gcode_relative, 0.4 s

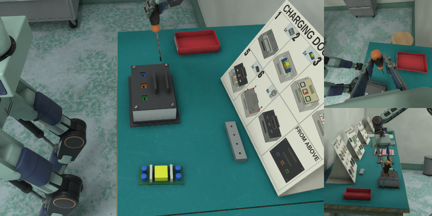R 488 160 187, -25 56 -79, 91 41 0, 32. Base. Camera 435 -707 687, 6 67 -74, 100 -8 0

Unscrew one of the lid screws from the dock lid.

G91 G1 X-0.8 Y-43.7 Z-2.4 A14.8 B6.4 C-12.2 S0.3
